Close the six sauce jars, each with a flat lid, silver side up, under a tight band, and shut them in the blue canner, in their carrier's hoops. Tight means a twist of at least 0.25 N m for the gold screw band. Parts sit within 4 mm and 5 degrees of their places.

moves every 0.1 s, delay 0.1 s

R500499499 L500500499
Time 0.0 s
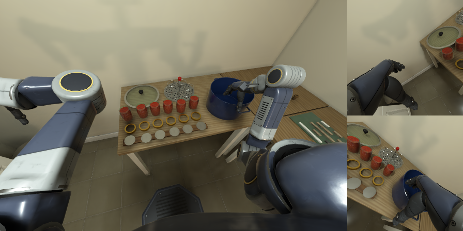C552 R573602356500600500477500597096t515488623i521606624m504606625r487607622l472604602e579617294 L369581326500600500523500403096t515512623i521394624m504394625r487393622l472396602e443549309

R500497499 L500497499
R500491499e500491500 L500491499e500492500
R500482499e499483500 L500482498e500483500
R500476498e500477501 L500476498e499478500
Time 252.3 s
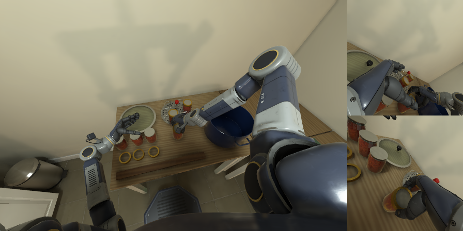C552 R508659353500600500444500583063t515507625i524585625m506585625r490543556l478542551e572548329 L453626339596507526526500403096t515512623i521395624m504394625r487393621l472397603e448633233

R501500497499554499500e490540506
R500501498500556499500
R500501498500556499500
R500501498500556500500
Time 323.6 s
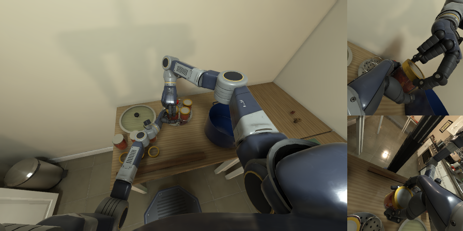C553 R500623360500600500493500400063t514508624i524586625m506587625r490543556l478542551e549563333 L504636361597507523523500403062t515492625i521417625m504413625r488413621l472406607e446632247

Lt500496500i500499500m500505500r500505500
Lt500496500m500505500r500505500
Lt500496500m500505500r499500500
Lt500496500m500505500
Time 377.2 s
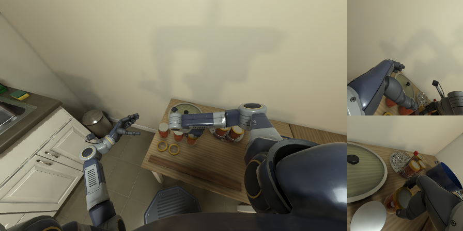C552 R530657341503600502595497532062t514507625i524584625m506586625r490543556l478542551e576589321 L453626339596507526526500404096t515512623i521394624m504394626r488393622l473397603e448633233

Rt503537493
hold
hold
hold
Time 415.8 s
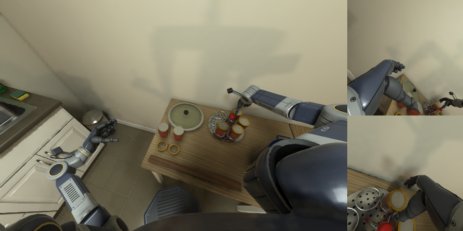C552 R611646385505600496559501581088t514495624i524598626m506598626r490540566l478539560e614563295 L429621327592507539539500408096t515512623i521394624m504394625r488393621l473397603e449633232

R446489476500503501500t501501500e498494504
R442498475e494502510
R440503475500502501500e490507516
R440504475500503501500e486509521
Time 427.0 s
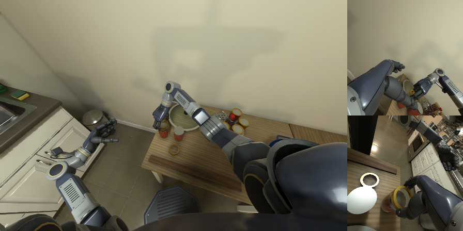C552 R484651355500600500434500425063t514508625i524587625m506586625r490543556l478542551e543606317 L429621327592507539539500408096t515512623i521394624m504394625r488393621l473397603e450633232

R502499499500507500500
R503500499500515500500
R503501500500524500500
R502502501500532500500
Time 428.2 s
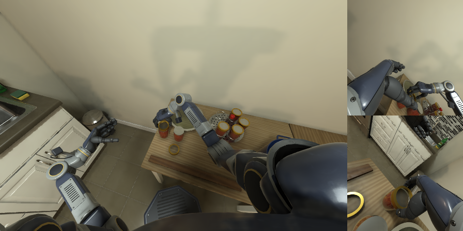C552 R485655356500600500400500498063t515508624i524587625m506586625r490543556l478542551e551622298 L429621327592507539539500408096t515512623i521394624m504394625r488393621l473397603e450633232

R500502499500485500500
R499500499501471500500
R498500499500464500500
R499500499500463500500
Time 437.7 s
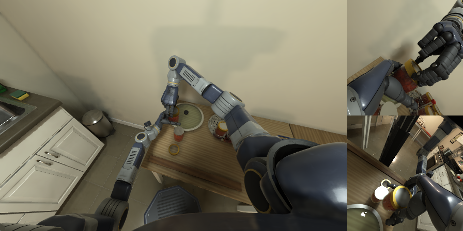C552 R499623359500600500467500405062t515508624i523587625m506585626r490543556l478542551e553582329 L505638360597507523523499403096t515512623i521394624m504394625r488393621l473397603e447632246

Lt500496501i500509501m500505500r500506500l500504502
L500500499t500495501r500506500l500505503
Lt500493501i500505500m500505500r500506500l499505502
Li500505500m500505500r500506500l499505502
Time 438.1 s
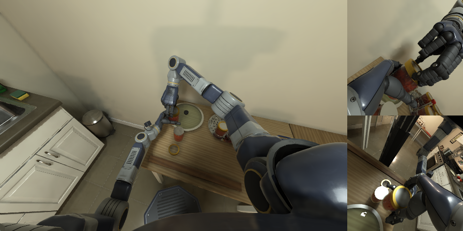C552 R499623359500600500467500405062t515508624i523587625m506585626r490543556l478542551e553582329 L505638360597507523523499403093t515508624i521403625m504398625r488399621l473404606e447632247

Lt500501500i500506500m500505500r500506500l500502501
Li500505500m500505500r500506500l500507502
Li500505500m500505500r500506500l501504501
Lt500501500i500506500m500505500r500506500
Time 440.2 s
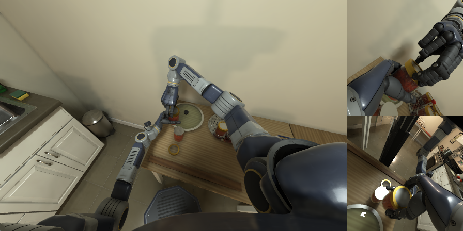C552 R499623359500600500467500406062t515508624i523587625m506585625r490543556l478542551e553582329 L505638360597507523523499403062t515499626i521422625m504422625r488418621l472412609e447632247

R501498499501523500500 Lt499494500i500508499m500506499r500503500l500501500
R502498500501536500500e533515489
R502499500500547500500
R502498500500552500500e539526477 Lr500503500l500501500
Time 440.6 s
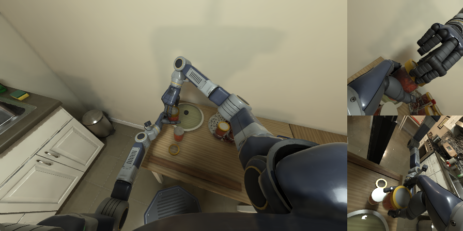C553 R500623359501600500439500421062t514509624i524587625m507586625r490543556l478542551e562585327 L505638360597507522523499403059t515498626i521423625m504423625r488419622l472413609e447632247

R502498500501553500500
R501498499501552500500
R501498499501552501500
R501499499501553501500t504535493m500484497e517521475
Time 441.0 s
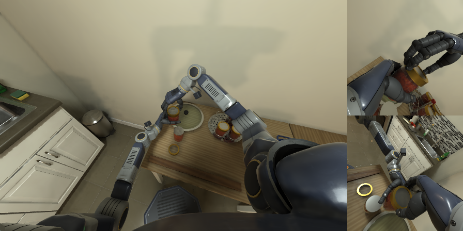C552 R500623360501600500401501488062t514509624i524587625m507586625r490543556l478542551e576597316 L505638360597507522522499403058t516497626i521424625m504424625r487420622l472414609e446632247

R501498499501553500500
R500498498500552500500
R500498498500551500500
R500498498500552500500
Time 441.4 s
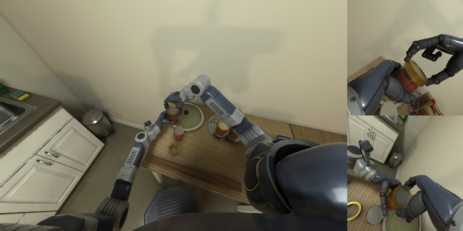C552 R501623359500600500428500570062t516508624i524587625m507585625r490543556l478542551e579607306 L505638361597507522522499403058t516498626i521424625m504424625r487420622l472414609e446632247

R499498498501552500500
R499499498501552499500e466500515
R499498498500552499500
R499498498500542499500
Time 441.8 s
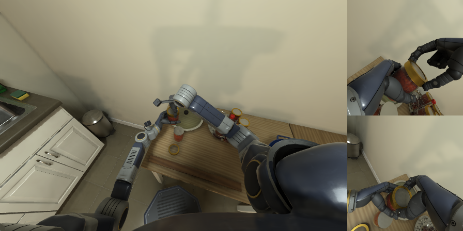C552 R501623359500600500489500599062t515508624i524587625m507585625r490543556l478542551e570609309 L505638361597507522523499403058t516498626i521424625m504424625r487420622l472414609e446632247

R499499498500528499500 L500499498
R500498498500520499500e484492511 Lt498492500i500508499m500505499r500503500l500501500
R499498498500518500500e496475522
R499499499500519500500e507449535
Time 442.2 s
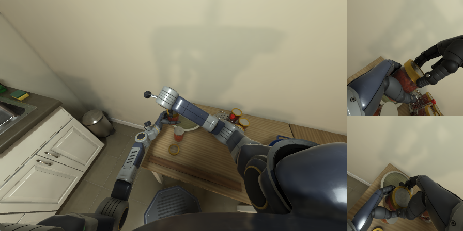C552 R501623358500600500537500593062t515508624i523587625m506585625r490543556l478542551e558607314 L505638360597507522522499403058t516497626i521424625m504425625r487421622l472414609e447632247

R500499499499522500500e505433539
R501499499499530499500e492428534 Lt500494501r500503499l500501500
R501498499499537499500e480434525
R500498499499543500500e472442516
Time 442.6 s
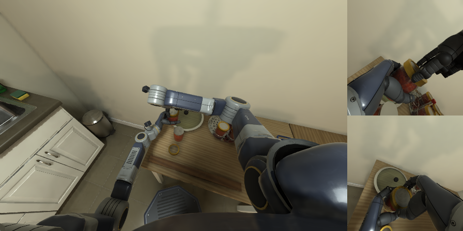C553 R500624358500600501572499570062t515508624i523586625m506585625r490543556l478542551e556576331 L505639360597507522522499403055t514496625i521425625m504426625r487423621l472416609e446632247

R500498499499548500500e467452509
R500497499500548500500e467463504
R500498499500542500500e473475501 Lt502493501l500501500
R500498500499529500500e483487499
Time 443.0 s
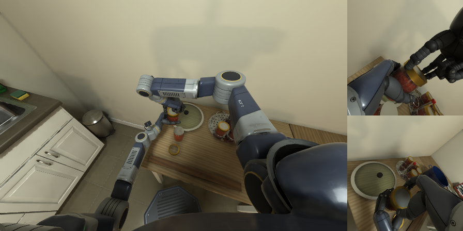C552 R500624358500600501599500516062t514508624i523586625m506585625r490543556l478542551e546562333 L505639360597507522522499403056t514496625i521425625m504426625r487423621l472416609e447632247

R500498500499513500500
hold
hold
Rt506534494i499482499m500485497
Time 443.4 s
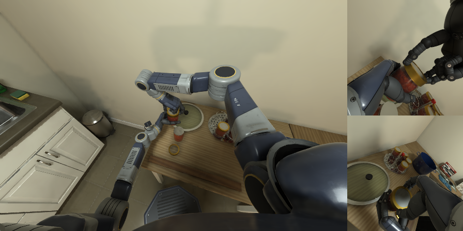C552 R500624358500600500600500490062t513508624i523586625m506585625r490543556l478542551e542559333 L505639360597507522522499403056t515497626i521425625m504426625r487423621l472417609e447632247

R500500499t503517499i499491500m500493499
Rt499500500i499500500m500500501
Rt499498500i499502500m500501500
Rt500498500i500503500m500503500
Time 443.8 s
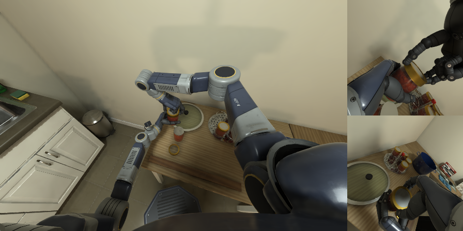C552 R500624358500600500600500490065t513506624i523587625m506587626r490543556l478542551e542559333 L505639360597507522522499403056t515497626i521425625m504426625r487423621l472417609e447632247

Rt501497500i500504500m500504500
Rt502491500i500508500m500508500r500499502l500499502
Rt502488499i500510500m500510500r500497504l500499503
Rt501492500i500506500m500507500r500498506l501498505
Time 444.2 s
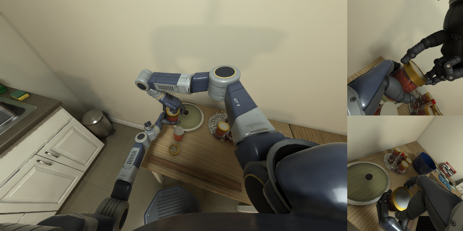C552 R500624358500600500600500490079t514499624i523595626m506593626r490542557l478542552e542559333 L505639360597506523523499403056t515497626i521425625m504426625r487423621l472417609e447632247

R500499498t501498500r500499504l501499503
Rl501498504
R501499498500497500500r500500502e499495501
R501499498500492500500l501499503e499488500
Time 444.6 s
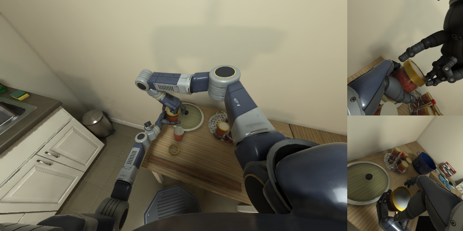C552 R500624358500600500600500491088t515495624i523599625m506598626r490541562l479539557e542559333 L505639360597506523523499403056t515497626i521425625m504426625r487423621l472417609e447632247

R501499499500483500500r500500502l500500502e502480499
R500500499500474500500r500500502
R500500499500465500500r500500502e512486500
R500500499500456500500
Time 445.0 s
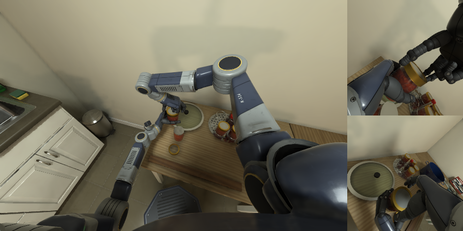C553 R500623358500600500598500522088t515495624i523599625m506598626r490540565l478539559e543551333 L505638360597506523523499403056t514497626i521425625m504426625r487423621l472417609e447632247

R501500499500449500500e527482498
R501500499500447501500e534480495
R500499499500447501500
R500500499500448500500e542487491
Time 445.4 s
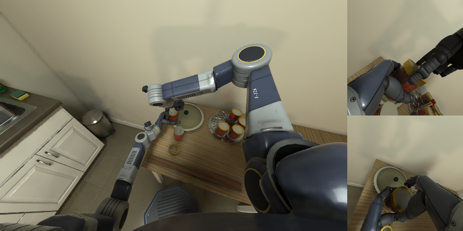C552 R500624359500600500554500584088t515495624i523599625m506598626r490540566l478539559e555544332 L505638360597506523523499403056t514497626i521425625m504426625r487423621l472417609e447632247

R500500499500452500500e540486488
R500499499500457501500
R500499499501465501500e531495488
R499499500501472501500
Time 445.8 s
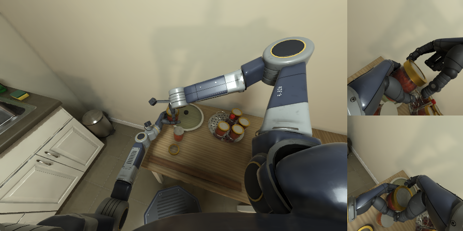C552 R500625359501600499486501599088t515495624i523599625m506598626r490540566l478539559e572538327 L505638360597506523523499403056t514497626i521425625m504426625r487423621l472417609e446632247

R499499500500480501500
R500499500500488500500
R500499499500494500500 Lt502493501m500502500l500501500
R500499498500497500500
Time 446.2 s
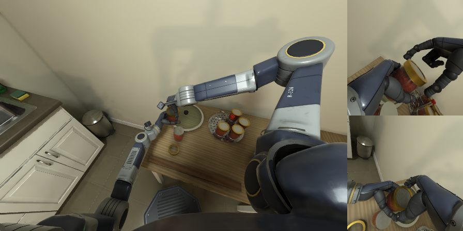C552 R500625359501600500460500592088t515495624i523599625m506598626r490540566l478539559e580537324 L505638360597506523523499403056t514497626i521425625m504426625r487423621l472417609e446632247

hold
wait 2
Rt500506500i501495500m500496500
Rt500513500i501488500m500489500
Rt500512500i500489500m500489500
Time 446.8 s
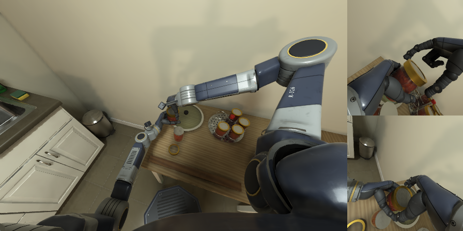C552 R500625359500600500459500591085t515497624i523597626m506597626r490540566l478539559e580537323 L505638360597506523523499403056t515497626i521425625m504427625r487423621l472417609e446632247

Rt500512500i500489500m500488500
Rt500501500i499500500m500496500
Rt501514500i499494500m500495499r500500499l500500499
Rt501528497i499488500m500490498r500500497l501500497
Rt502537494i499483499m500485497
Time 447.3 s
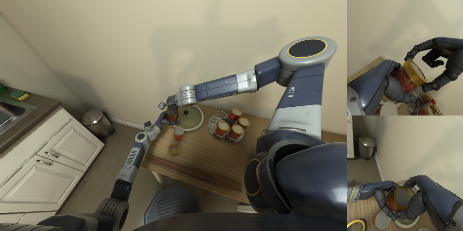C552 R500625359500600500459500591067t515506624i524588626m506587626r490540566l478539559e580537323 L505638360597506523523499403056t515497626i521425625m504427625r487423621l472417609e446632247

Ri499483499r500500497l501501497
Rt502536493i498480498m500482496r500500497l501501497
hold
Rr500500497l500500498
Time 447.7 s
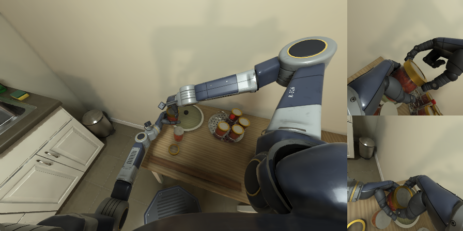C552 R500625359500600500459500591064t515508625i524587625m506587625r490540561l479540555e580537323 L505638360597506523523499403056t515497626i521425625m504427625r487423621l472417609e446632247

R500499499500503500500
R499499499500513500500r500501497l500500498e490502505
R499500499500526500500
R499499499501538500500e470507514
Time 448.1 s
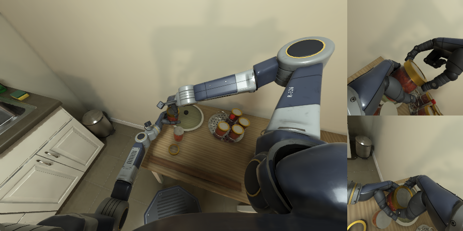C552 R500625359500600499467501594063t514508625i524587625m506586625r491541559l479540553e578537324 L505638360597506522523499403056t515497626i521425625m504427625r487423621l472417609e446632247

R499499499501545500500t505537493i498482499r499501499l500501499
R499499499500548500500e457511514
R500499499500548499500 Lt501493500i499505500l500502500
R499498498501542499500t508537493r500501499l500501499 Lt501492500i499507500m500502499r500501500
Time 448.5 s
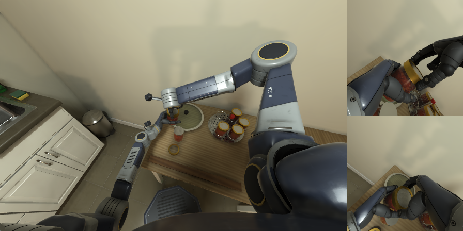C552 R500625359499600499530501596064t512508624i525586625m507586625r490542557l479541552e564541330 L505638360597506522522500402054t516496626i521426625m504428625r487425621l472416609e447632247

R500498498501534499500e471511505 L499500498500499501500
R500498499500519499500 Lt500492500i500509499m500504499r500502500l500503501
R501497499
Rt510537493m498483497 L499500499
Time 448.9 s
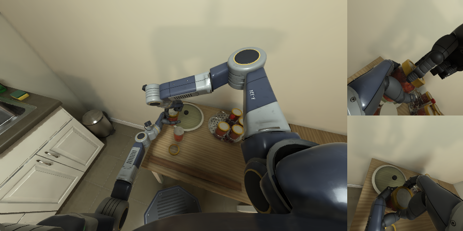C552 R500625358499600499571501571063t512507624i525586626m507586625r490543556l478542551e553546332 L505638360597507522522500402052t516495625i520427625m504430624r487425621l472417609e447632247

R502498500501501499500
R501498500 Lt499491500m500501500r500501500l501501500
hold
R501497500501504500500t511538492 Lt499486500i500510499m500502500r500502500
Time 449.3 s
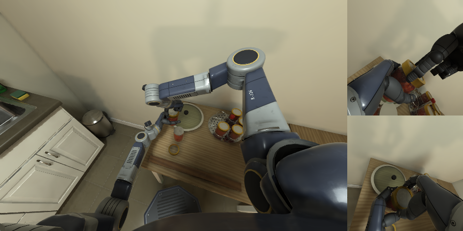C552 R500625358500600500571500570063t512507624i525586626m506586625r490543556l478542551e552546333 L505638360597507521521500402051t516495625i520428625m504431624r487426621l472418609e446632247

R501497500501516500500 Lt500475498i500516496m500505498r500503500l500502500
R501498500500529499500e481511502 Lt500471497i500518496m500506498r500503500l500503500
R501498501500537499500 Lt501468494i499524494m501511497r500504500l500504501
R501498500500537499500e478508500 Lr500504499l500506501
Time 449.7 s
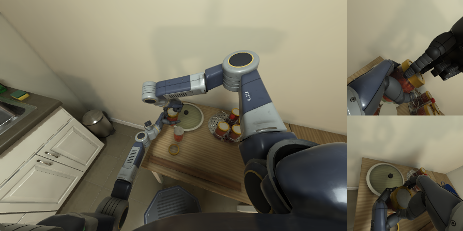C552 R499625358499600499585501553063t513508624i525585626m506586626r490543556l478542551e548549333 L506638360598507521521500402044t515490624i521429625m504433624r487428621l472417609e446632247

R502498499500523499500t514538493i496484498m498481496 Li499520495m500509498r500504499
Li500519496r501504499l501504500
R502498500501503500500t517538493m499484497
R502498500
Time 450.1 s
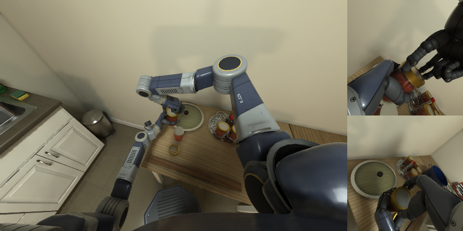C553 R500625358500600499597500524062t510507624i526585626m506585625r490543556l478542551e544551333 L506639360598507520520500402040t516488623i520430625m504436624r487431621l472420609e447632247

Lt500471496l501504500
Rt518538492i495483498 Lt500480498i500515497m500504498r500502500l500503500
Lt500494500i500504500m500501500r500501500l500501500
Lt500501500i500499500m500499500r500499500l500498500
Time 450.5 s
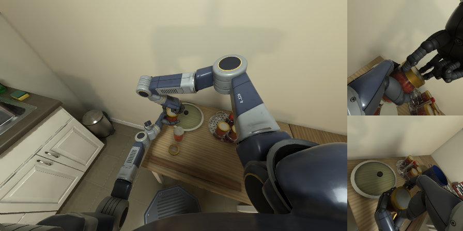C552 R499625358500600499597501523063t511507624i524585626m505585625r490543556l478542551e543551333 L505639360598507520520499402041t516488623i520429625m504436625r488431621l472420609e447632248

Lt500502500i500499500m500498500r500497500l500497500
Lt500503500i500499500m500496500r500496500l500497500
Rt503539492m501489497 Lt500504500i500498500m500495500r500494500l500497500
Rt498538493m502489498 Lt499513501i500486500m500480500r500486501l500489499
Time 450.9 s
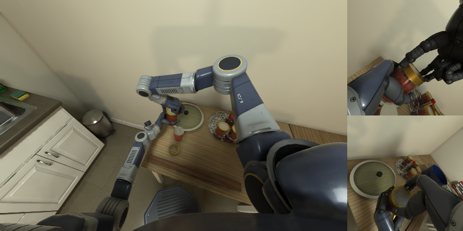C552 R500625358500600499598501522062t526507624i521586625m503582625r490543556l478542551e543551333 L505638361597507522522499402049t516491623i520423626m503433625r488428621l472416609e447632247

Rt496538493i500482498m502490498 Lt499517501i501476498m501470499r500481501l500484496
Rt495537493i500481498m502489498 Lt499516500i501468495m501464498r500474501l500483493
Lt500510499i501481497m501477499r500479499l501493496
Rt496535493m502486497 Lt500504499i500495500m500491500r500488499l500494496
